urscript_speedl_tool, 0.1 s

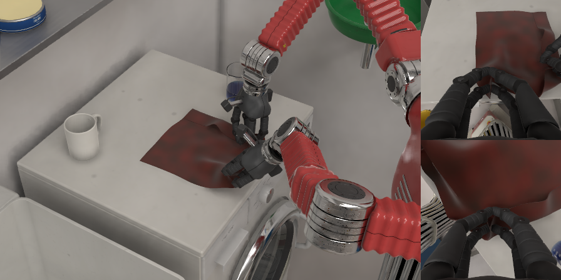R 104 1091 1219, -9 99 -6, -52 1 85, 0, tips 19 -1 147, 18 7 149, -18 7 146, -18 -8 147. L 65 1073 1073, -52 78 35, 56 0 83, 0, tips 18 2 147, 18 -7 149, -18 -5 146, -18 4 146. Camera 1973, 1 67 74, 100 -1 0

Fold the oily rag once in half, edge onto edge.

speedl(in_tool([0.000, 0.000, 0.000, 0.00, 0.00, 0.00]), a=5) # right
rq_move(254) # right
set_thumb([0.000, 0.000, 0.000]) # right
set_index([0.000, 0.000, 0.000]) # right
set_middle([0.000, 0.000, 0.000]) # right
set_ring([0.000, 0.000, 0.000]) # right
speedl(in_tool([0.000, 0.000, 0.000, 0.00, 0.00, 0.00]), a=5) # left
rq_move(255) # left
set_thumb([0.000, 0.000, 0.000]) # left
set_index([0.000, 0.000, 0.000]) # left
set_middle([0.000, 0.000, 0.000]) # left
set_ring([0.000, 0.000, 0.000]) # left
